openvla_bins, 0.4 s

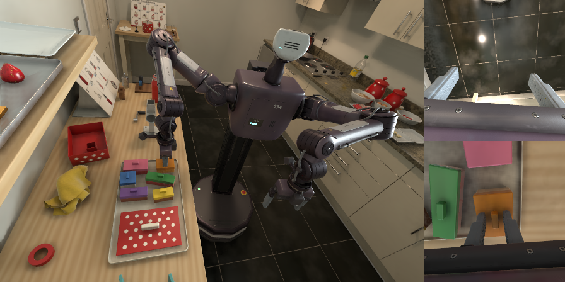R -209 89 884, -17 73 66, -21 -68 70, 26. L 250 231 712, -17 73 66, 99 11 13, 110. Base. Camera 739, 17 -73 -66

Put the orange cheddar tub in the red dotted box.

128 128 129 127 128 128 1 128 128 128 128 128 128 255 128 128 128
